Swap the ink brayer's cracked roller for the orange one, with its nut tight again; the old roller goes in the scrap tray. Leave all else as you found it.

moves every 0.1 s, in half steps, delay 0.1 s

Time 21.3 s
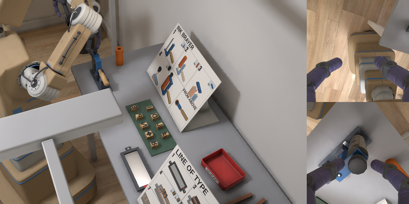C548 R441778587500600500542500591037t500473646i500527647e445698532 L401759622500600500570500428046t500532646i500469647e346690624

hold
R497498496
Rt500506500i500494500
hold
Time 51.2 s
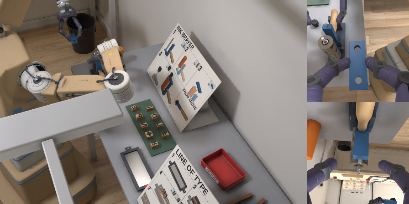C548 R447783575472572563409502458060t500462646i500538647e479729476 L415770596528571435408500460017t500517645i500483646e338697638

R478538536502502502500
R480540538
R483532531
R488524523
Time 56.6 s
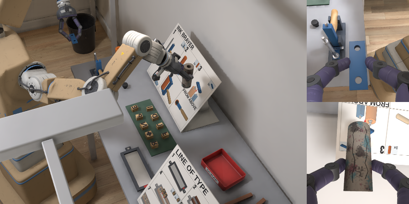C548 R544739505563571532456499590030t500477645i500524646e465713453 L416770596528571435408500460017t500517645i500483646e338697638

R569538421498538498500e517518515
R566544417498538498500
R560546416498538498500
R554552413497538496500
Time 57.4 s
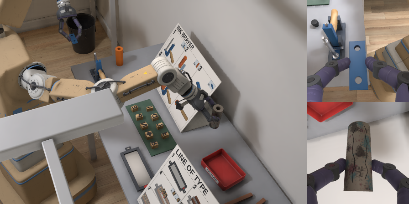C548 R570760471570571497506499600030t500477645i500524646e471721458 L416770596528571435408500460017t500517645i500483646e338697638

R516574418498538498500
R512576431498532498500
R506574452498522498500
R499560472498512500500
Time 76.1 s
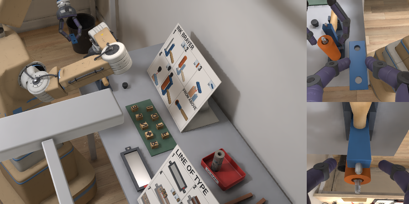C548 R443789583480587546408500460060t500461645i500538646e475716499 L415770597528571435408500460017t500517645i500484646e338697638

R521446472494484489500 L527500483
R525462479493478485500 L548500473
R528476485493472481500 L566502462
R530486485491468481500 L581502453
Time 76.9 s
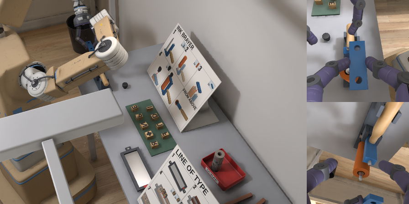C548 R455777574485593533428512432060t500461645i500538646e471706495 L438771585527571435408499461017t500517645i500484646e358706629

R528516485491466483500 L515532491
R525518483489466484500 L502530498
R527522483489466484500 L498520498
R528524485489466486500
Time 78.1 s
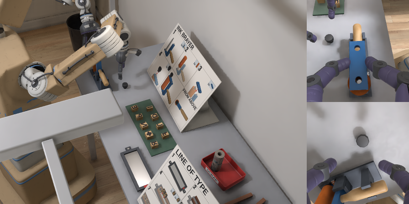C548 R475791564498600504496503400060t500461645i500538646e466705509 L444779582528571435408500460017t500517645i500484646e364712627

R507544495495490497500e513534518
R502534498e514534512
R498520498e509522506
Re505512503
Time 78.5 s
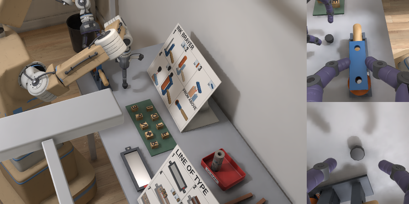C548 R478801562500600499506499400060t500461645i500538646e469711511 L444779582528571435408500460017t500517645i500484646e364712627

hold
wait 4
R496496501
hold
hold
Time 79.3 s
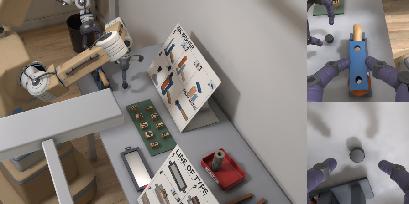C548 R478802562500600500506500400060t500461645i500538646e469712511 L444779582528571435408500460017t500517645i500484646e364712627

hold
L496498501
L496502501
L494506501
L494510501
L494510501
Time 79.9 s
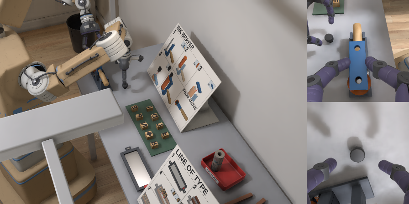C548 R477801562500600500506500400060t500461645i500538646e469712511 L444780582528571435408500460017t500517645i500484646e364712627

L494508501
L496508501
L496508501
L498508498
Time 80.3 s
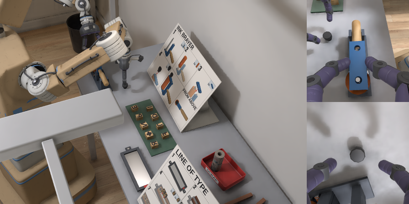C548 R477801562500600500506500400060t500461645i500538646e469712511 L443782582528571435408500460017t500517645i500484646e364714628

L498508498
L496508501
L496508501
L496506501
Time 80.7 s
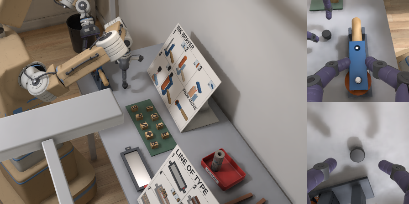C548 R477801562500600500506500400060t500461645i500538646e469712511 L443785582528571435408500460017t500517645i500484646e365715628

hold
R498498500
hold
hold
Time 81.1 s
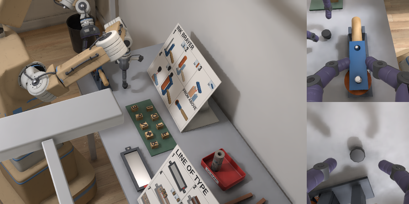C548 R477802562500600500506500400060t500461645i500538646e469712512 L443785582528570435408500460017t500517645i500484646e365715628

L496504499
L498504498
L498506498
L498510498t500474487i500537479
hold
L496510499
hold
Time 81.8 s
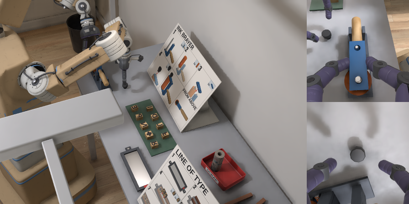C548 R477801562500600500506500400060t500461645i500538646e469712512 L443785582529570435408501460017t500517645i500484646e365715628

hold
L498510498
L498512498
L500514498
L500516498
L498516498
hold
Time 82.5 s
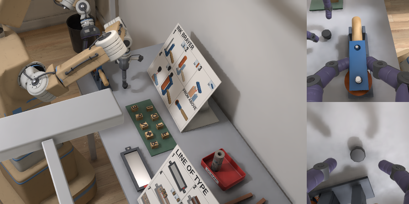C548 R477801562500600500506500400060t500461645i500538646e469712512 L444786582528571435408500460010t500514644i500487645e366716628

L498502500t500482491i500525485
hold
hold
Lt500481490i500526484
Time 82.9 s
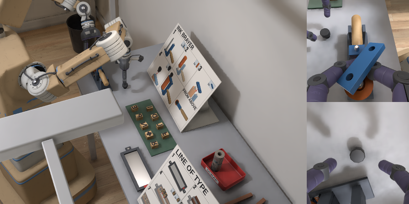C548 R478801562500600500506500400060t500461645i500538646e469712512 L444787581528571435408500460000t500507642i500497641e366716627

R498492500t500512500i500488500 Lt500508504i500496505
R498480500
R496460501502498500500t500512500i500488500 Li500498504
R494440501502496500500t500502500i500495499 Lt500498500i500501500
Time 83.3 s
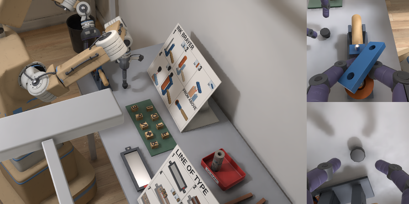C548 R478799563500600500506500400041t500471646i500529646e469710511 L444788582528571435408500460003t500514646i500494646e366716628

R488434502504490501500t500511497i500483495 Lt500485494i500518491
R496500499500500500500t500503500i500494499 Lt500476488i500530480
Rt500513496i500482494 Lt500475486i500533476
Rt500520492i500473488
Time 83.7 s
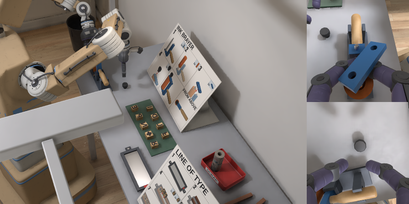C548 R477795562500600501508501400021t500479644i500517644e468709510 L444788581528571435408500460000t500509644i500498644e366717627

Rt500524490i500469484 Lt500477486
Rt500515494i500480490
Rt500488506i500518509
Rt500485505i500520508
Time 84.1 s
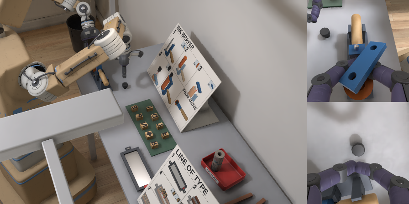C548 R477795563500600501507501400000t500492641i500502639e468708510 L444788581528571435408500460000t500508644i500498644e366716627

Lt500504502i500498503
Lt500495498i500509496
Lt500485492i500523486
Lt500475485i500533474
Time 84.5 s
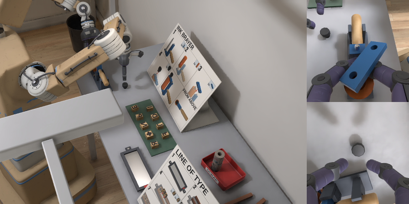C548 R477795563500600501507501400027t500477646i500521646e468708510 L444788581528571435408500460000t500511645i500497646e366716628

Li500532476
Li500532476
R498494500
R498486500
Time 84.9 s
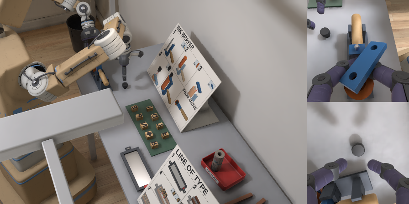C548 R477795563500600501507501400028t500477646i500522647e468708510 L444788581528571435408500460000t500509644i500499644e366716628

R496476499
R492466499504492501500
R486458500509484503500
R478462504513478504500
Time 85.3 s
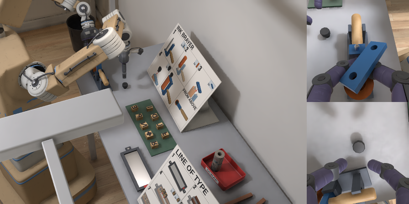C548 R476789563499600504512504401029t500477646i500522647e467705507 L444788581528571435408500460000t500509644i500499644e366716628

R475470507517472505500
R472474505519468505500
R472476505519468505500
R470476505519468505500
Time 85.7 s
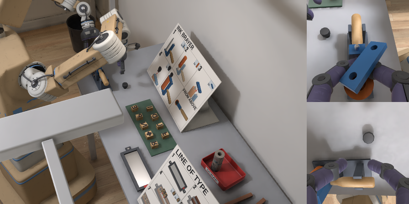C548 R472784564495599514530515406029t500477646i500522647e468704501 L444788581528571435408500460000t500509644i500499644e366716628

R471476507521468504500
R470476505523468502500
R472476503523468502500
R470476505522468500500
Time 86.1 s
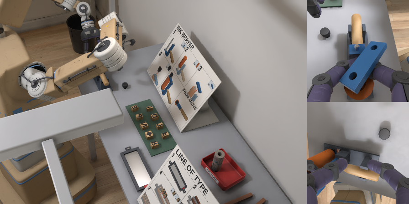C548 R466779565487595528552531421029t500477646i500522647e471706490 L444788581528571435408500460000t500509644i500499644e366716628

R471476507522470500500
R471476507524470498500
R473474507524470498500e502508467
R472474505524470496500
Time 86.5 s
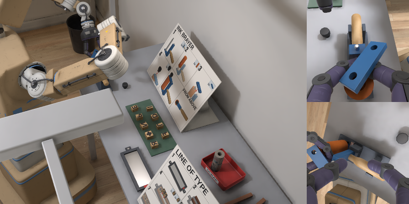C548 R461775567482590539567541437029t500477646i500522647e472707484 L444788581528571435408500460000t500509644i500499644e366716628

R470476505524472496500
R471476507526472495500
R473478507527472493500
R472476505527472493500
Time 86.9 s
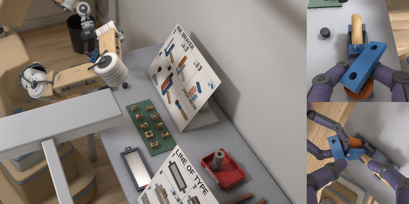C548 R455770569475582551580547463029t500477646i500522647e472710476 L444788581528571435408500460000t500509644i500499644e366717628

R473480507525474493500
R474490513523478494500
R473500519519482495500
R474514525513490496500
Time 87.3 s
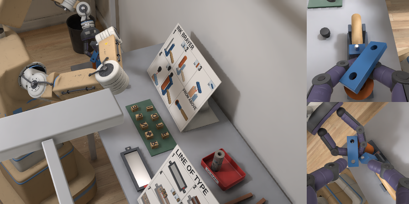C548 R450768571470575559586548483029t500477646i500522647e473713473 L444788581528571435408500460000t500509644i500499644e366717628

R475526529508494497500
R482526526
R487518519
R492510510
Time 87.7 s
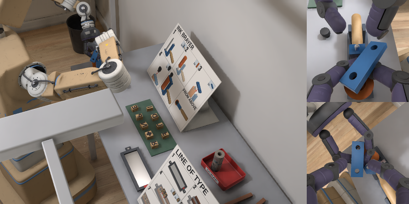C548 R446773576469573561588547489029t500477646i500522647e475716477 L444788581528571435408500460000t500509644i500499644e366717628

hold
hold
hold
Li500493501
Li500487502
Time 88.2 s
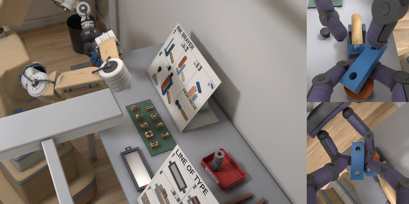C548 R446774577469573561588547488029t500477646i500522647e475716478 L444788581528571435408500460000t500507644i500497645e366717628

Lt500478487i500488502
hold
R498498502 Li500491503
Li500488504
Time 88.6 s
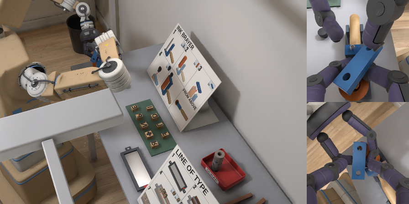C548 R446774577469573561588547488029t500477646i500522647e475716479 L443788581528571435408500460000t500500641i500488645e366716627

Li500486505
Li500484505
Li500483506
Li500481506
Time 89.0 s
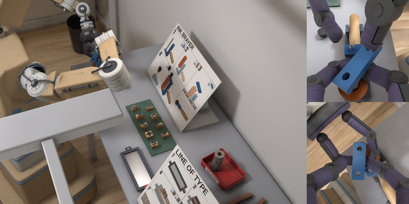C548 R446774577469573561588547488029t500477646i500522647e475716479 L443788581528571435408499460000t500499641i500486646e366716627

Li500481506
Li500481506
Lt500507504i500479503
Lt500512506i500472501
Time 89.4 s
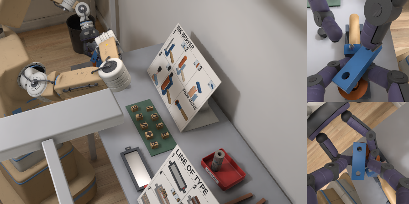C548 R446774577469573561588547488029t500477646i500522647e475716479 L443788581528571435408500460001t500501642i500484647e366716627

Lt500516507i500472501
Lt500511503i500475496
R496496499500500500500 Lt500502500i500486497
R496496499 Lt500490495i500495498
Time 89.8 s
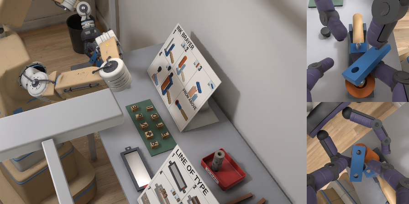C548 R446774577469573561588547488029t500477646i500522647e475716478 L444788582528571435408500460049t500516648i500451646e366717628

Lt500488495i500502500
Lt500484493
Lt500483492
Lt500483492
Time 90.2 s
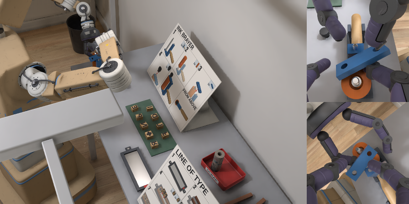C548 R446774577469573561587547488029t500477646i500522647e475716478 L443788581528571435408500460036t500505643i500452646e366717628

hold
Lt500492496
Lt500497499
Lt500503501
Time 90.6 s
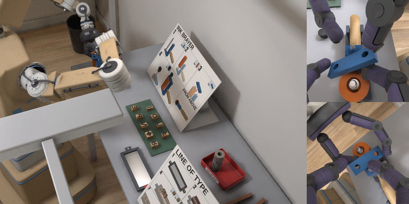C548 R446774577469573561587547488029t500477646i500522647e475716479 L443788580528571435408500460030t500500642i500452646e366717627

R498498500496502503500 Lt500506502
R498498498495502507500 Lt500508502
R500496498490504512500 Lt500506501
R502496498485508517500 Lt500502500
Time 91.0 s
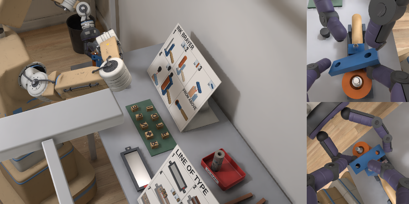C548 R446774577467573560586550486029t500477646i500522647e475716479 L444788582528571435408500460040t500509645i500453646e366717628

R504498497478512522500e498490521 Lt500496498
R503498495474512527500e498492525 Lt500490497
R503498495474512527500e501496526 Lt500486495
R503498495472512527500 Lt500485495
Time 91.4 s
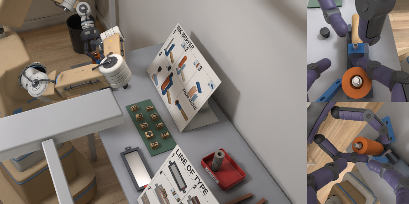C548 R447774576458576550573561469029t500477646i500522647e475715483 L443788581528571435408500460036t500505644i500453646e366717628

R502500498472514527500 Lt500486495
R502500500472514527500 Lt500490496
R502502500472512525500 Lt500495497
R500502500472512523500 Lt500500498
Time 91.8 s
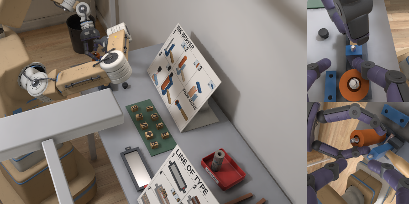C548 R448774575448576540559566452029t500477646i500522647e475715488 L443788581528571435408500460031t500500643i500453646e366716627

R498502502472512523500 Lt500504498
R496500503470512524500 Lt500506498
R494500503469512522500 Lt500506499
R492500503469512520500 Lt500502500
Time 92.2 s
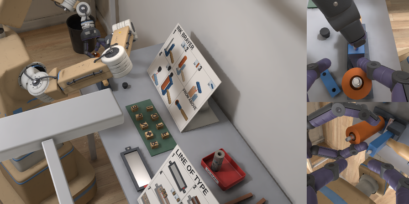C548 R448775575439573529543562434029t500477646i500522647e475716495 L444788581528571435408500460039t500508643i500453646e366717628

R491500506469512520500 Lt500497501
R489502506471510519500 Lt500492501
R487504506476508514500
R487508504483506509500
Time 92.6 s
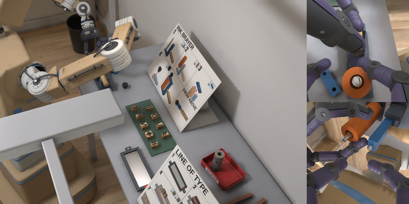C548 R446776576430569518528550418029t500477646i500522647e473717506 L444788581528571435408500460037t500507645i500453646e366716628

R487510504491504506500 Lt500496499
R486510502
R488506502
hold
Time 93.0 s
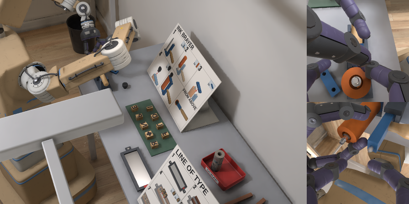C548 R444778577428568517525547416029t500477646i500522647e474718508 L443788581528571435408500460037t500506645i500453646e366716628

hold
hold
Lt500530500i500516500
Lt500535499
Lt500534498
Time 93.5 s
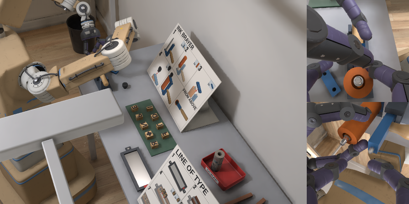C548 R444778577429568517525548416029t500477646i500522647e474719508 L444788582528571435408500460049t500529646i500463647e366716628

Lt500507500i500506500
Lt500494501
Lt500490501
hold
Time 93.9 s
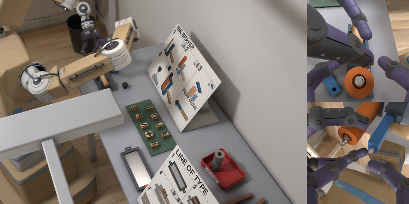C548 R444778577429568517525548416029t500477646i500522647e474719508 L444788582528571435408500460050t500535646i500469647e366716628

hold
R500494498 L494494503
R508486497 L493488507
R516480497498502498500 L489478518
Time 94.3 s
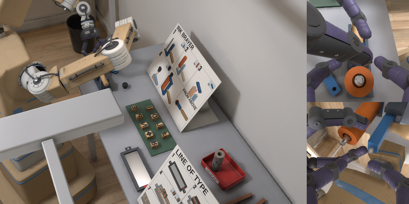C548 R445777577428568517525548416029t500477646i500522647e473718508 L443787582528571435408500460046t500532646i500469647e365716628

R520478498495508495500 L483464531
R521478502490514490500 L470458548
R518484507487522486500 L454460559
R514490512485526482500 L443466567
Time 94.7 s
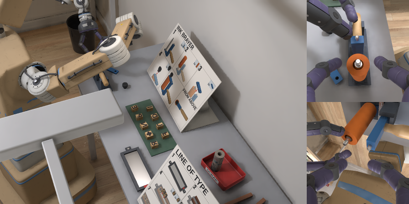C548 R450774577433572519521543412029t500477646i500522647e472715508 L440781589528571435408500460046t500532646i500469647e361712631

R510494512482528481500 L438472572
R509494515482528481500 L439478570
R509496515482530481500 L447482558
R508496513482530481500 L459486544
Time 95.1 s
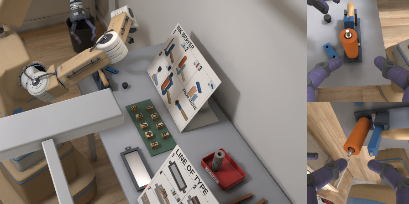C548 R453773580447582521508530405029t500477646i500522647e470711509 L428776604529571435408500460046t500532646i500469647e349707638

R508496513482528479500 L472492527
R508498513482528481500 L484496513
R509500515482530481500 L493496505
R509498515482528481500
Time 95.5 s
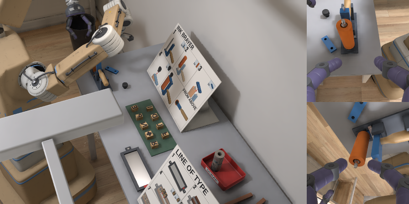C548 R456773584465592519488516402029t500477646i500522647e465706514 L423774609528571435408500460046t500532646i500469647e344705640

R508498513482528479500
R508498513482530479500
R509498515482530481500 L498498498
R509498515482528481500
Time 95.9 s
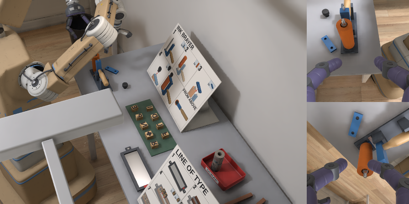C548 R458774586480597514471508405029t500477646i500522647e460704520 L423774609528571435408500460046t500532646i500469647e344705640

R509500515482528481500e443488557
R506500513484526480500e442492553
R506498511487524482500e444500553
R505500507490518488500e456508547
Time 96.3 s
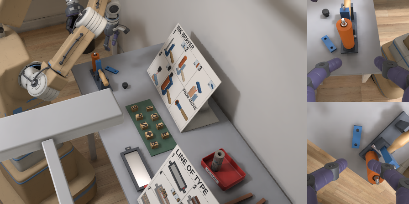C548 R461774590494600505454501411029t500477646i500522647e449701530 L423775609528571435408500460046t500532646i500469647e345705640

R505500503492512491500e469508532
R500500500497506494500e481506520
Re490504510
hold
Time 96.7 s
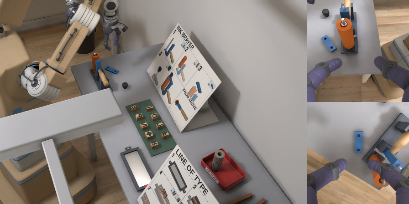C548 R462774591500600500447500415029t500477646i500522647e443701536 L423775609528571435408500460046t500532646i500469647e345705640

R499496496500500500500
hold
hold
hold
